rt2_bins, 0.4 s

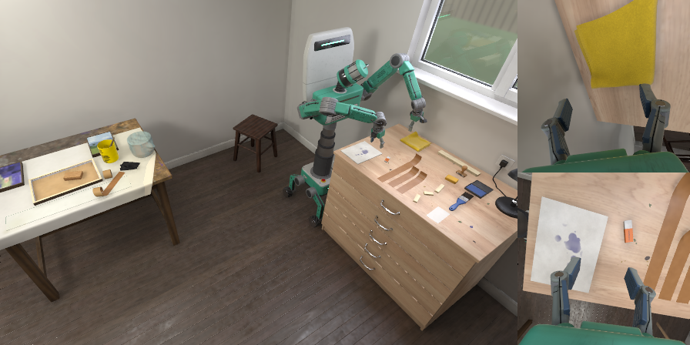R 499 -24 1042, -2 26 -97, 100 6 -1, 70. L 472 404 1030, -1 34 -94, 2 -94 -34, 98. Base. Camera 1620 -1611 2310, -65 38 -66, 50 87 1

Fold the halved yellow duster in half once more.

1 128 128 128 128 128 128 101 128 128 128 128 128 128 39 128 128 128
